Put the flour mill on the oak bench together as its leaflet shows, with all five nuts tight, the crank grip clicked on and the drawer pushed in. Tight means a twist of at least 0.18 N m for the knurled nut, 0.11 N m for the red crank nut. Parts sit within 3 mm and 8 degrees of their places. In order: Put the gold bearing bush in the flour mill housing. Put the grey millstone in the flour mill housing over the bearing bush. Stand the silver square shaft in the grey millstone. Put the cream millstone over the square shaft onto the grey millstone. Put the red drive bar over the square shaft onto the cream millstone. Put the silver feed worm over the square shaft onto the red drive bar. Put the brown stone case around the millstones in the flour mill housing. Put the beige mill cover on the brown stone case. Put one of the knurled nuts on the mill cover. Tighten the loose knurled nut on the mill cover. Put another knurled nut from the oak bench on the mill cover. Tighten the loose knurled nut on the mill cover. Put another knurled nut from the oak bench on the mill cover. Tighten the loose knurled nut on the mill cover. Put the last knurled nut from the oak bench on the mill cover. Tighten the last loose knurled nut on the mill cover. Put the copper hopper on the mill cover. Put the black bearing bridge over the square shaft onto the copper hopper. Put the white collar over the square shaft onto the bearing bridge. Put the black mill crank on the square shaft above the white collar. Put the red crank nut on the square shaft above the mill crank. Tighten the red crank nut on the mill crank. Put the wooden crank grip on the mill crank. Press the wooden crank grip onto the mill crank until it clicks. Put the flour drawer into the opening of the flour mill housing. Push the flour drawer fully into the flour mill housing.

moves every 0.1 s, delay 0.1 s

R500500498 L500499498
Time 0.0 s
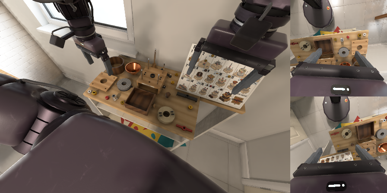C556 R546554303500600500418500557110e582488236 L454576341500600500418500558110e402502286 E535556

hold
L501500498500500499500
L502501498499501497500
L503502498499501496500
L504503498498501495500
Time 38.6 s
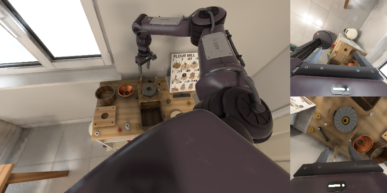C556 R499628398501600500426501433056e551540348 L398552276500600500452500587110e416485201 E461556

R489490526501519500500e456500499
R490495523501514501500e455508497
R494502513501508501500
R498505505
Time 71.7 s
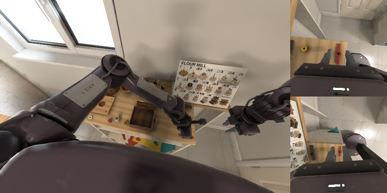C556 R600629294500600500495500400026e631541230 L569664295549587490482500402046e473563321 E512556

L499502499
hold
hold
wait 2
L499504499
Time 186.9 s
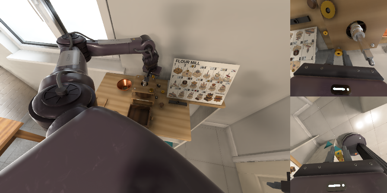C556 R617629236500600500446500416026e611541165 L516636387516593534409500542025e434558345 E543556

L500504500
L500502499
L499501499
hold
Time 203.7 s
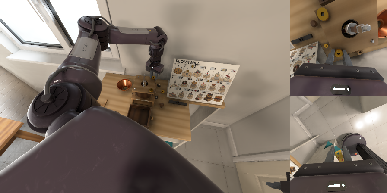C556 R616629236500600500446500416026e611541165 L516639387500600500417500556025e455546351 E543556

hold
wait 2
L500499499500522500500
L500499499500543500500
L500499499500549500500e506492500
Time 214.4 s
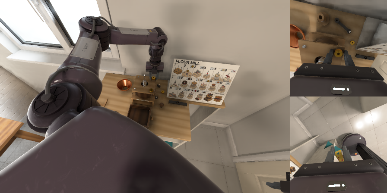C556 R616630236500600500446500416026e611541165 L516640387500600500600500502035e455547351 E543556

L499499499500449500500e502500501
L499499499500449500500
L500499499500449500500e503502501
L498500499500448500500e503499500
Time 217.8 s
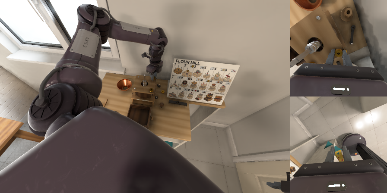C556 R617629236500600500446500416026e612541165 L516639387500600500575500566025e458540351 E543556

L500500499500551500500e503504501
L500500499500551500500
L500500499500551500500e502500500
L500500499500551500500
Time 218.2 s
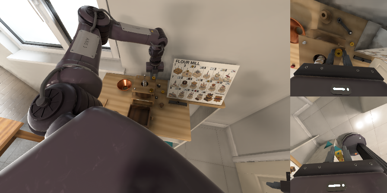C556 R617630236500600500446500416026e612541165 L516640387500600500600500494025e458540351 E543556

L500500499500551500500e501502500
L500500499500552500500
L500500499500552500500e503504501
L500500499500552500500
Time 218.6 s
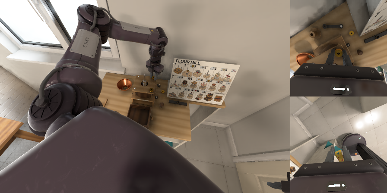C556 R617629236500600500446500416026e612540165 L516639387500600500558500418025e458540351 E543556

L500500499500551499500e502500500
L500500499500551499500
L499500499500552500500e501501500
L499500499501548500500
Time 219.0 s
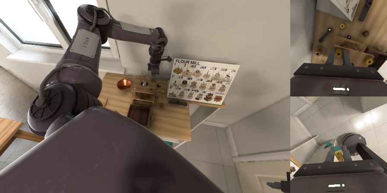C556 R616629236500600500446500416026e611541165 L516639387500600500493500400024e458539351 E543556

L498500499500530500500
L499500500500512500500
hold
hold
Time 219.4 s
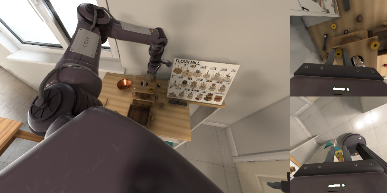C556 R616629236500600500446500416026e611541165 L516639387500600500450500414025e458539351 E543556

L499500500500501500515
L499500500500501500510
hold
hold
hold
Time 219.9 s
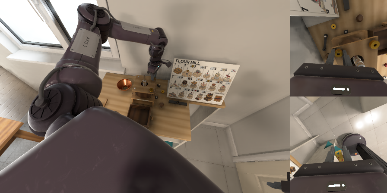C556 R617629236500600500446500416026e611541166 L516639387500600500449500414032e458539351 E543556

L498499499500500500500
L498495498
L499489498
L499481499
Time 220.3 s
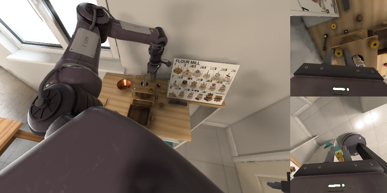C556 R616629236500600500446500416026e611541165 L516638387500600500449500414035e458539350 E543556

L499472499
L499465499500497500500
L499459499500493500500
L499460498500486500500
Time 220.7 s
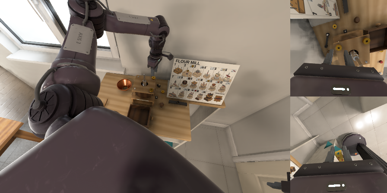C556 R616629236500600500446500416026e611541165 L516623387501600500454501411035e454532349 E543556

L499466498500478500500e501487497
L497472497500474501500e502487497
L496476494500473500500e500485496
L494480491500473500500e496487495
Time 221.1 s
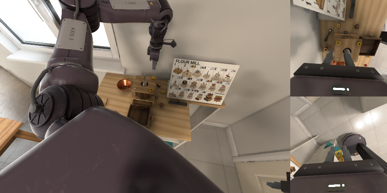C556 R616629236500600500446500416026e611541165 L515610385501600501490501401035e452527347 E543556

L491483488500473500500e493489495
L489489485499472500500e490491495
L488495484499472500500
L488500484500473500500
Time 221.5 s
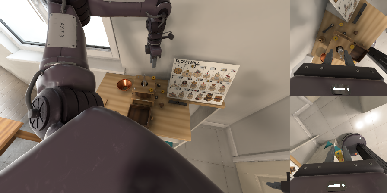C556 R616629236500600500446500416026e611541165 L512605381500600500527500404035e448523346 E543556

L488504485500473500500
L489506485500473500500
L489508485500473500500
L490508485500473500500
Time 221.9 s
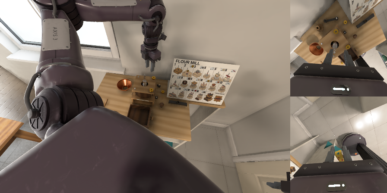C556 R617629236500600500446500416026e612541165 L507607374500600501564500423035e441527345 E543556

L490509485499473500500
L490509486500473500500e491505498
L490510486500473500500e491505498
L490510486500472500500e491506498
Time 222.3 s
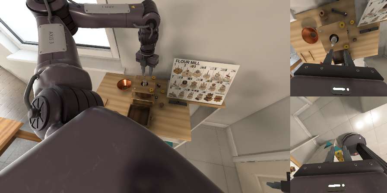C556 R617629236500600500446500416026e612541165 L503611368500600501590500456035e435530344 E543556

L490511486500472500500
L490511486500473500500
L490511485499473500500
L489512485500473500500
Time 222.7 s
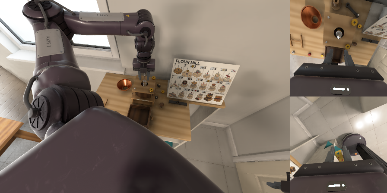C556 R617629236500600500446500416026e612541166 L499617361500600500600500503035e429535342 E543556

L489513484500473500500
L489513484500473499500
L489514484500474499500
L489514485500478500500
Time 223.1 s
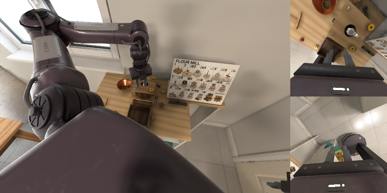C556 R617629236500600500446500416026e612541166 L495623355501600500592499539035e424539341 E543556

L491513487500482500500
L494511491500487500500
L496509494500493500500
L497506497500497500500
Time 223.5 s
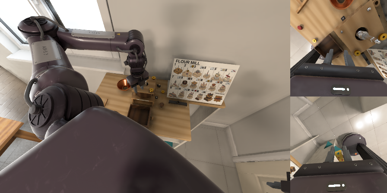C556 R617629236500600500446500416026e612541166 L491629350501600501580499561035e421543339 E543556

hold
hold
hold
B500502503
B499507510
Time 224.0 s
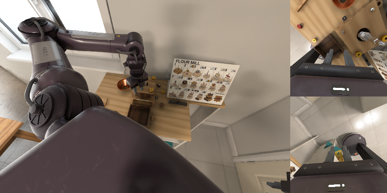C556 R617629236500600500446500416026e612541166 L491629350500600500579499561035e420543338 E543556

B497514521
B496521533
B495528544
B493534553
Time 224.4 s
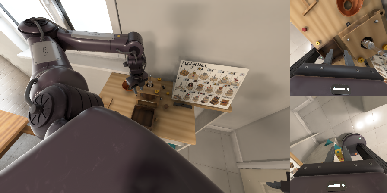C556 R616630237500600500446500416026e610541167 L490629351500600501579500561035e419544339 E543556

B491538561
B491542567
B490545571
B489547574
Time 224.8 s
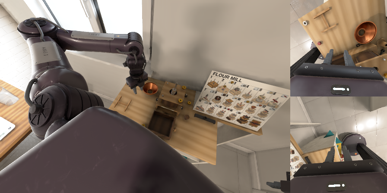C556 R616629236500600500446500416026e611541165 L491629350500600500579500561035e420544338 E543556

B489548576
B489548576
B489546573
B490543568
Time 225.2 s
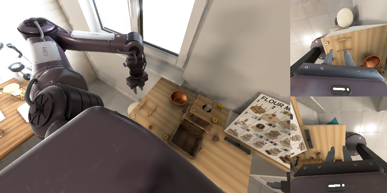C556 R617629236500600499446500416026e611541169 L491629350501600500579499561035e415544337 E543556

B491540563
B492535556
B494530548
B496524538
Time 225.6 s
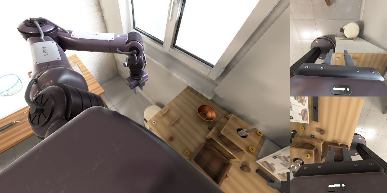C556 R617629236500600499446500416026e612541165 L491629350501600500579499561035e421544338 E543556

L502499498 B497517527
B498510515
hold
hold
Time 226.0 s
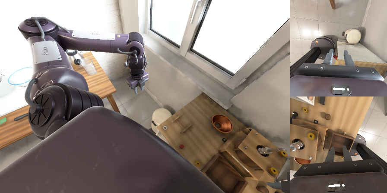C556 R617629236500600499446500416026e613541165 L492630350501600500579499561035e422543338 E543556

hold
hold
hold
hold
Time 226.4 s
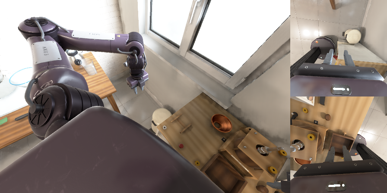C556 R616629236500600500446500416026e611541166 L491629350500600501579499561035e420543339 E543556

E490500
E468500
E438500
E407500
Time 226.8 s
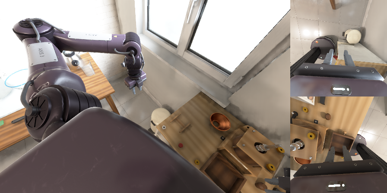C556 R616629245500600500453500412026e617541174 L482629349500600500574499567035e413543332 E538556

E380500
E361500
E352500
E353500
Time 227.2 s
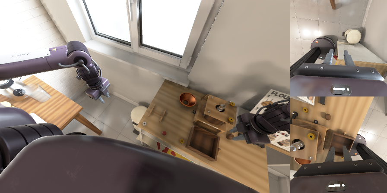C556 R601629293500600500495500400026e632541230 L435629330500600501538499593035e380543284 E513556

E364500
E385500
E415500
E449500
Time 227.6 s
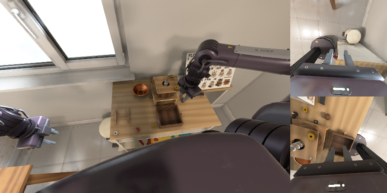C556 R544629343500600500558500419026e608541312 L392629269500600501473499596035e376543199 E475556

hold
hold
hold
hold
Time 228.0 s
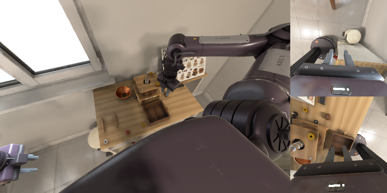C556 R531629347500600500568500426026e598541324 L388629255500600501461499592035e382543184 E467556

hold
hold
R499502497500497500500
R496504493500493500500
R492507490500486500500
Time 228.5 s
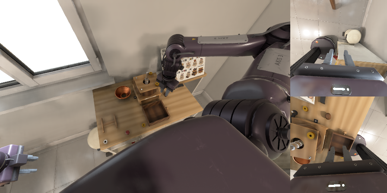C556 R530630346500600500570500429026e597540325 L388629255500600501461499592035e382543183 E467556

R489510487500481500500e490500509
R488511485500477500500
R488511485500474500520
R488511486500474501500e487502510
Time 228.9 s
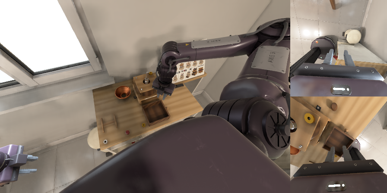C556 R525634341501600500589499454026e593540328 L388629255500600500461499592035e382543183 E467556

R489510486500474501500e488504509
R490510487500474500500
R490509488500474500500
R491509488500474501500e489506507
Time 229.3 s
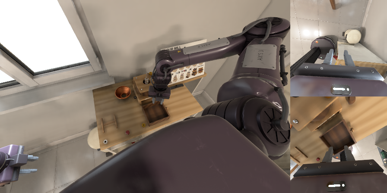C556 R520640335501600500600499493044e587541332 L388630255500600501461499592035e382543184 E467556

R491509488500474501500e489507507
R491509488500474500500
R491509489500474500500
R491509489500474501500
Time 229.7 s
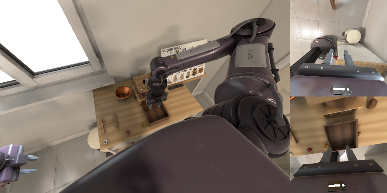C556 R515644330501600500594499534046e582543336 L388629255500600501461499592035e382543183 E467556

R491508488500474501500e489507506
R491508488500474500500e486509507
R491509489500475500500e482505508
R491510489500475501500
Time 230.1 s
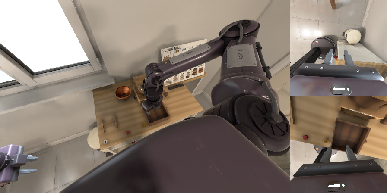C556 R511648325501600500573499568046e576545339 L388629255500600501461499592035e382544183 E467556

R491510489500474501500
R491511488500474500500
R490511489500474500500
R490512488500474500500
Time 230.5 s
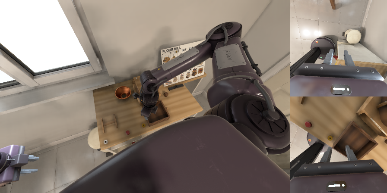C556 R506654321500600500540500592046e568547342 L388630255500600501461499592035e382544184 E467556

R491513488500474501500e477503506
R492515488500475501500e479507504 Le499502501
R492515489500477500500e485516503
R493515491500481500500e487516502
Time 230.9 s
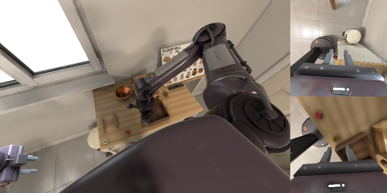C556 R502659316500600500501500600046e559549344 L389629255500600501461499592035e382544183 E467556

R495514494500486501500
R498511496500492501500
R500509498
hold
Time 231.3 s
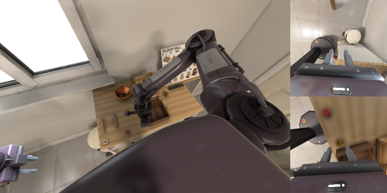C556 R500665313500600500483500599046e554554344 L389629255500600501461499592035e382543183 E467556

hold
hold
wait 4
R502500500
hold
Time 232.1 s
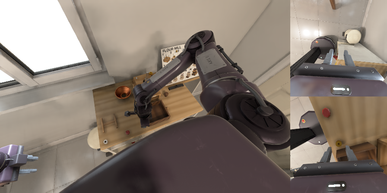C556 R500666313500600500483500599046e553555344 L389629255500600501461499592035e382543183 E467556

R502500500
hold
hold
R501505500
R501511500
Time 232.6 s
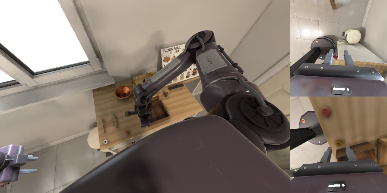C556 R500666313500600500483500599046e554555344 L389629255500600501461499592035e382543183 E467556

R501517499
R501521499e498517498
R501519500e502519497
R501515500500500500500e501516497
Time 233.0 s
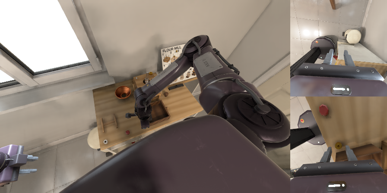C556 R500673313500600500483500599046e553560344 L389629255500600501461499592035e382543183 E467556

R501510500e498507499
R502506499e498502500
R501502500e499501500
hold
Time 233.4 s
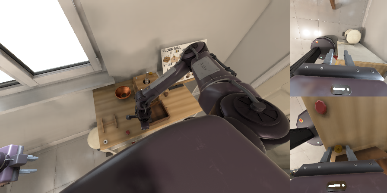C556 R500679313500600500483500599046e552565343 L389629255500600501461499592035e382544183 E467556

hold
R501500499500500500467
hold
hold
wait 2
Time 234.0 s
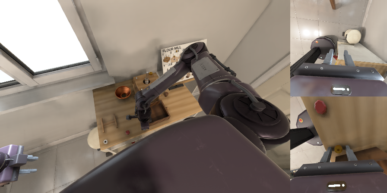C556 R500679313500600500483500599043e552565343 L389629255500600501461499592035e382543183 E467556

hold
hold
hold
R501492500
R501484500
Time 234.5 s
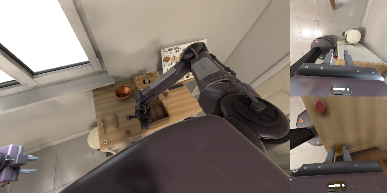C556 R500679313500600500483500599025e552565343 L389629255500600501461499592035e382543183 E467556

R501472502500499500500
R501460505500497500500
R500453512500495500500
R500453519500492500500
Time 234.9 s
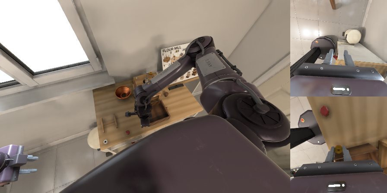C556 R500667315500600500481500598025e556558344 L389629255500600501461499592035e382543183 E467556

R499456527500489500500
R499461533500488499500
R499466539500488499500e510477497
R498470543500488500500e507480497
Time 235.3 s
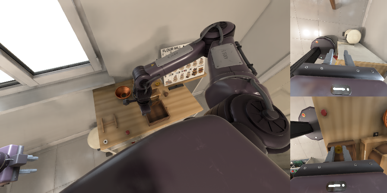C556 R499645328500600500464500593025e565544343 L388629255500600501461499592035e382544183 E467556

R498473545500488500500
R498476546500488500500
R498480546500489500500
R498484543501491500500
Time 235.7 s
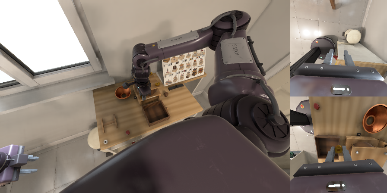C556 R498636346500600500449501586025e566540342 L388630255500600501461499592035e382544183 E467556

R498496534501494500500
R499508523501496500500
R501512511
R501509502
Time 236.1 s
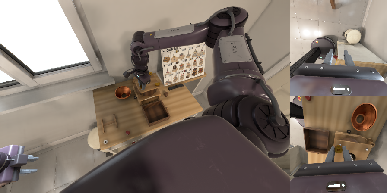C556 R496634362500600500441500580025e563538342 L389630255500600501461499592035e382544183 E467556

R501504499
hold
hold
R501500499
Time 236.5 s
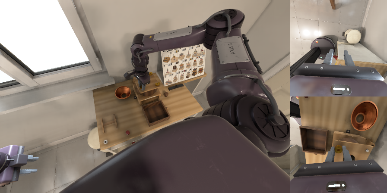C556 R496636363500600500440500580025e562540343 L389630255500600501461499592035e382544183 E467556

hold
hold
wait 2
R501502499
R501506499
